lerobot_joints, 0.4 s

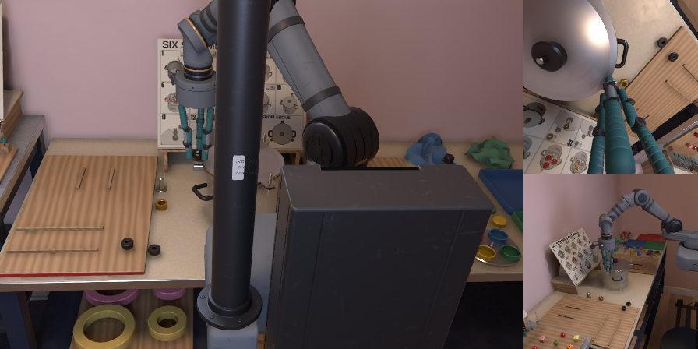R joints 13 -48 42 87 -16 60 121, 559 207 183, 1 0 -100, -98 21 -1, 27. Torso joints 809. Base. Camera -600 219 864, 83 -12 -54, -11 -99 7
{"j1.pos": 13.1, "j2.pos": -48.3, "j3.pos": 41.8, "j4.pos": 87.0, "j5.pos": -16.4, "j6.pos": 59.6, "j7.pos": 121.4, "grip.pos": 21, "t1.pos": 809.3, "forward.pos": 0.0, "left.pos": 0.0, "turn_left.pos": 0.0}

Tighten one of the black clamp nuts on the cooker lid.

{"j1.pos": 11.6, "j2.pos": -46.4, "j3.pos": 41.4, "j4.pos": 87.9, "j5.pos": -16.3, "j6.pos": 59.2, "j7.pos": 149.5, "grip.pos": 0, "t1.pos": 809.3, "forward.pos": 0.0, "left.pos": 0.2, "turn_left.pos": 0.0}
